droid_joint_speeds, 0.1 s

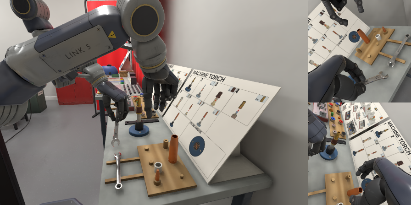R joints 37 36 -28 84 49 -94 -49, 526 -238 183, -1 0 -100, 62 79 0, 47, tips 15 16 125, 24 78 126, 6 78 126, -10 40 66, -22 39 59. L joints -10 17 -44 93 -8 -71 31, 418 -94 97, 3 -2 -100, -90 43 -4, 6, tips 13 -36 124, 22 -55 124, 6 -58 126, -11 -43 56, -22 -42 51. Torso joints 754. Base. Camera 432 -605 328, 23 92 -32, 97 -23 4

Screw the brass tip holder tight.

[0.00, 0.00, 0.00, 0.00, 0.00, 0.00, 0.00, 0.51, 0.000, 0.000, 0.000, 0.000, 0.000, 0.000, 0.000, 0.000, 0.000, 0.000, 0.000, 0.000, 0.000, 0.000, 0.000, -0.05, -0.06, 0.00, -0.02, -0.21, 0.01, 0.26, 1.00, 0.013, -0.003, -0.001, 0.000, 0.000, 0.000, 0.000, 0.000, 0.000, 0.000, 0.000, 0.000, 0.000, 0.000, 0.000, 0.000, 0.000, 0.000, 0.00]
